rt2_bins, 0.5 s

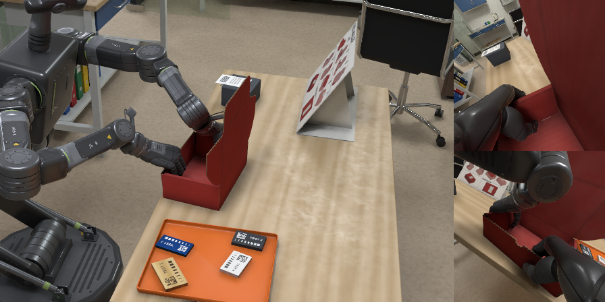R 500 -180 35, 16 32 -94, 98 7 19, 0, tips 18 46 122, 21 59 127, 4 54 126, -12 50 120, -28 50 109. L 633 -51 24, 26 -8 -96, -18 -98 3, 25, tips 15 -29 124, 21 -67 125, 4 -71 125, -12 -79 122, -27 -72 109. Base. Camera 786 -1613 1017, -8 84 -53, 99 12 4

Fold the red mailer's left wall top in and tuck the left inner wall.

0 128 128 128 128 128 128 255 128 128 128 128 128 128 128 128 128 128 128 128 128 128 128 134 130 128 127 129 125 255 131 104 118 128 142 123 128 136 126 128 133 127 128 129 128 128 128 128
